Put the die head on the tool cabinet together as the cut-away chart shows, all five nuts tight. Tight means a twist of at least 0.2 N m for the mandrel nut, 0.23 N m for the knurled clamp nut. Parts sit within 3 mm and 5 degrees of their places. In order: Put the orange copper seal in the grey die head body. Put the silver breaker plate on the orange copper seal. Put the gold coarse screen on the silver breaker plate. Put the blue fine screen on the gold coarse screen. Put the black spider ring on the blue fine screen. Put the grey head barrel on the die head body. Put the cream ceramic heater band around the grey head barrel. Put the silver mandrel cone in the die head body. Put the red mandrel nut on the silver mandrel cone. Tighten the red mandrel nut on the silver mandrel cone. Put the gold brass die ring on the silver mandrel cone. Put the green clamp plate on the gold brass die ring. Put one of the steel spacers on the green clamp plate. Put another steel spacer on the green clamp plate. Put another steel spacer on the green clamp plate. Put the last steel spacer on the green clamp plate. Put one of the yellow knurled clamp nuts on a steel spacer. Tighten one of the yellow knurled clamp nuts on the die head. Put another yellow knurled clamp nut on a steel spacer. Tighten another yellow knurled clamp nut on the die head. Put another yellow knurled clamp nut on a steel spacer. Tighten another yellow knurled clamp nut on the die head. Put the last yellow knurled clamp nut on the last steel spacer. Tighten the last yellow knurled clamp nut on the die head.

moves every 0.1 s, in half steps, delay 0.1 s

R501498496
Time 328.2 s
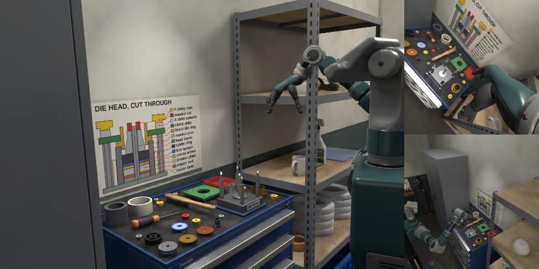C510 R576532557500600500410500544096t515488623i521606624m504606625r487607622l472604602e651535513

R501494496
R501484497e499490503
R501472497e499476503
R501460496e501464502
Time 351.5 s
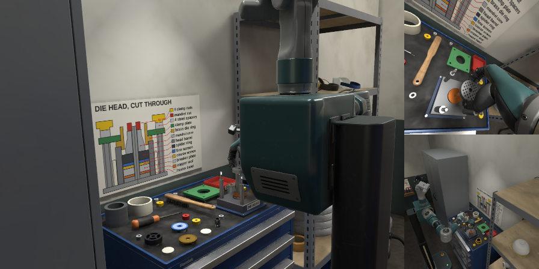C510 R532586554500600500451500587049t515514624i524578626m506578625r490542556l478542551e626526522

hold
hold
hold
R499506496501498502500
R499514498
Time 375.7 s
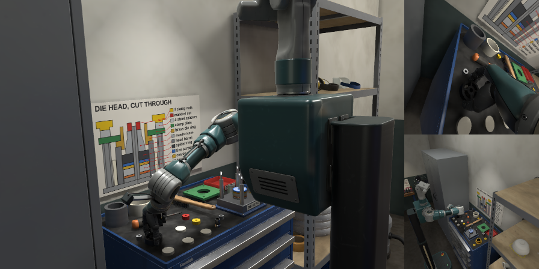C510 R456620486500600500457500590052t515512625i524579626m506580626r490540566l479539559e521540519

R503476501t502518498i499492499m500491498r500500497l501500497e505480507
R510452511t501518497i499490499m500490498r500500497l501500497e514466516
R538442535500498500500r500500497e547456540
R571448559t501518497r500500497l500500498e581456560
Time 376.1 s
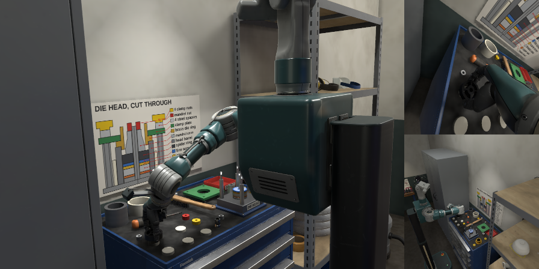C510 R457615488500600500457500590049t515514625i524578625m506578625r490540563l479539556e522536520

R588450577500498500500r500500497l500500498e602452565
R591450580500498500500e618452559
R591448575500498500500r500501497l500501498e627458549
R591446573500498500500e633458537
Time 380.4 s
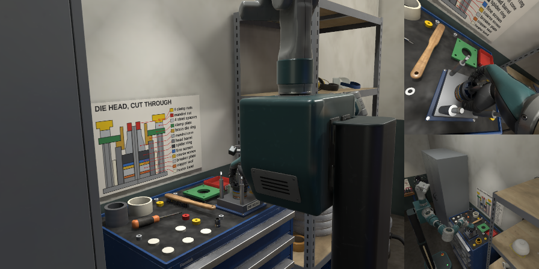C510 R532604554501600500451500587054t515511624i524580625m506581625r490542556l478542551e622528525

Rt500496500r500499504
Rr500498507l501498506
Rl500499503
R501498497r500500504
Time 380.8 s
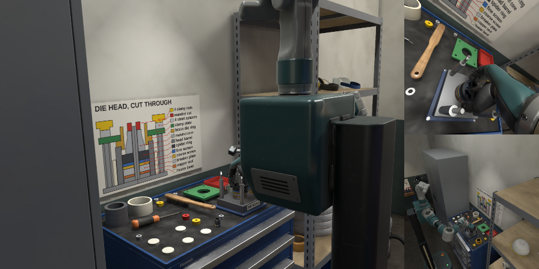C510 R532604554501600500451500587064t515507624i524586625m506586626r490541560l478540554e622528525

R501496497i499500500r500500502l500500502
R501482496r500500502
R498460494
R491434493m500501500r500500501l501500501
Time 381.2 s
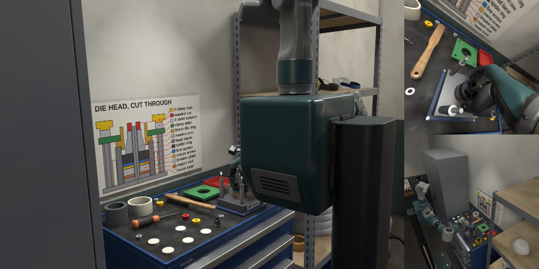C510 R532603554501600500451500587065t515507624i523587625m506586626r490540565l478540558e623528524

R478406491l501500501
R454400485500498500500t500499500i500501500m500502500
R425416476l500499501
R400448473t500497500i500503500m500502500
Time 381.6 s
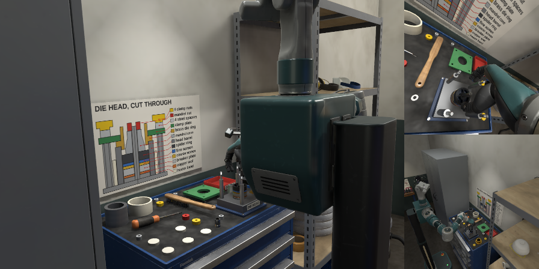C510 R527586553500600501451500587065t515507624i523587625m506587626r490540566l479540559e622526525

R387480471500498500500m500502500e392460548
R383504471t500497500i500503500m500503500
R384514468500498500500
R383520466500498500500t500497500i500503500m500503500
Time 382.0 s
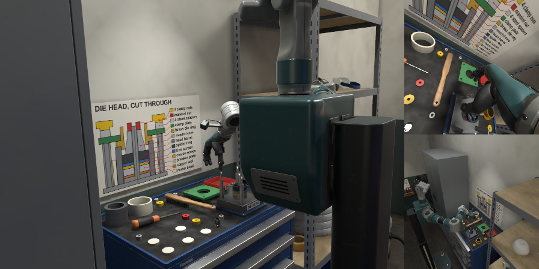C510 R505580548501600500450500586071t515504624i523590625m506590626r490540566l478539559e599518535

R382522469501498502500e373496514
R382522469501498502500t500497500i500503500m500503500e376500505
R382520469501496502500e379504495
R382520469t500497500i500503500m500503500e380512486
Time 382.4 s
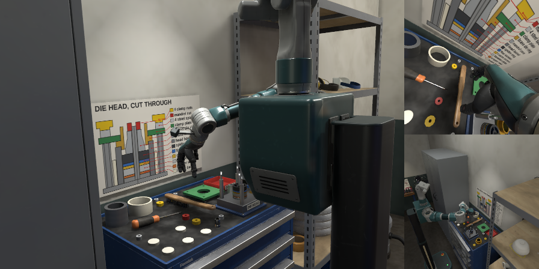C510 R477585541501600500448501586078t515500624i523594626m507593626r490540566l478539559e565517538

R383520471e384516479
R385524470501498502500t500497500i500503500m500503500e387520471
R384526468e391526463
R384526468501498502500t500497500i500502500m500503500e392530454
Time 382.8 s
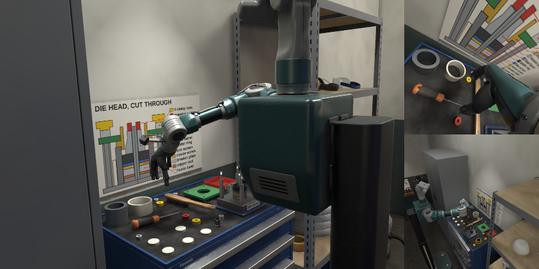C510 R452590535501600500447501585085t515497624i523597626m507597626r490540566l478539559e541520532

R382524469501498502500e395534445
R383522472t500498500i500502500m500503500e395534434
R388520473503498501500
R413522478
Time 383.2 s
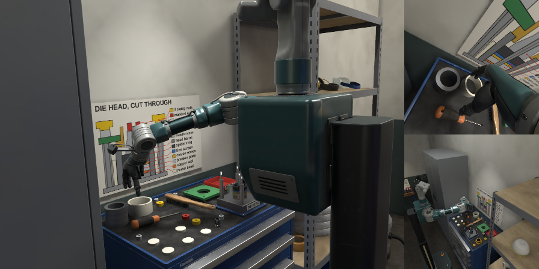C510 R430595530501600499446501584090t515494624i524599625m507599626r490540566l478539559e524525523

R452530486501498502500
R484528497
R498516501
R503506501
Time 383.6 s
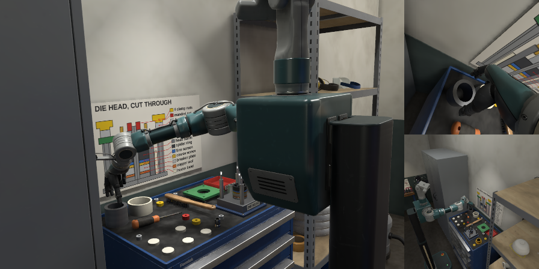C510 R417601527501600499445501583091t515494624i524600625m507600626r490540566l478539559e513532513

hold
hold
hold
R501512496
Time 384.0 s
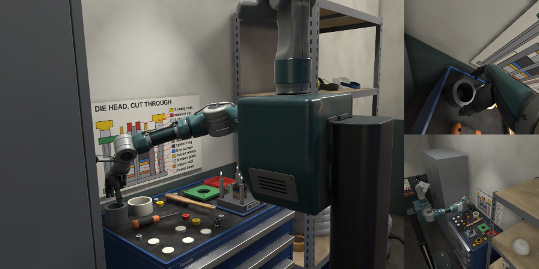C510 R418602527500600500445500584091t515494624i524600625m507600626r490540566l478539559e513532513

R501526496
R502538495
R502540495
R502536495
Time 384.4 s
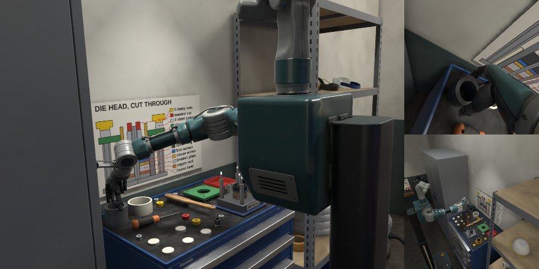C510 R418608527500600500445500584091t515494624i524600625m507600626r490540566l478539559e513535512

R501526496
R501514496e495504491
R501504497
R501498497
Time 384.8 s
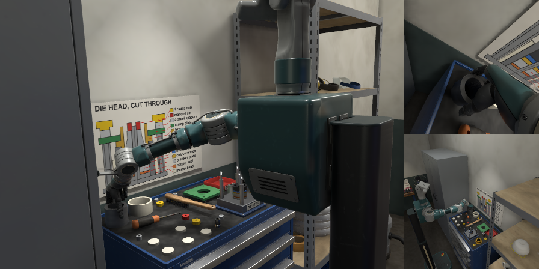C510 R418613527500600500445500583091t515494624i524600625m507600626r490540566l478539559e512539511

Rt500503500i500498500m500498500
Rt500508500i500492500m500492500
Rt500512500i500489500m500489500
Rt500511500i500489500m500489500
Ri500501500m500497500
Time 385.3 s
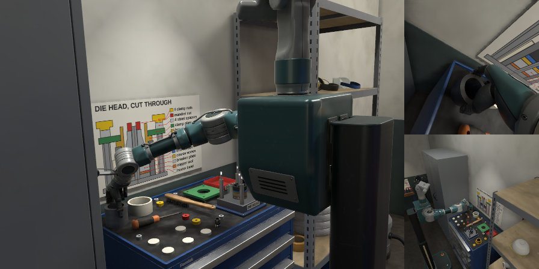C510 R418612527500600500445500584074t515503625i524592625m507592626r490540566l478539559e512538511

Rt501514500i499494500m500494499r500500499l501501499
Rt502530497i499485500m499486498r500500497l501501497
Rt503541494i498477500m499479497
Rr500500497l501500497
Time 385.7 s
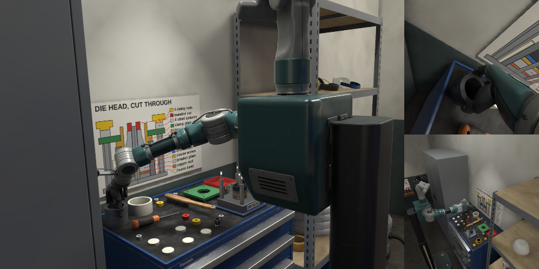C510 R418613527500600500445500583072t515505624i524592625m506592625r490540565l479540558e512538511

Rt503543492i498475499m500476496r500500497
Rt503543491l500500498
R503496497i498476498r500500497l500500498
R501492497
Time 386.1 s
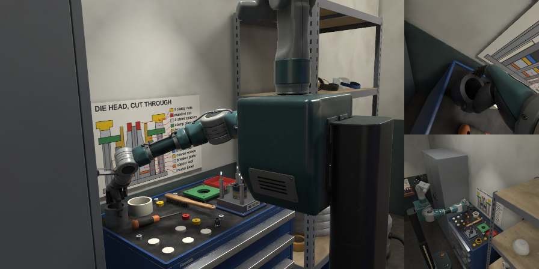C510 R418612527500600500445500583070t515506625i524591626m506591625r490540561l479540555e512538511

R501488497r500501497l500501498
R501484497
R503478497
R501474497r500501498l500501499
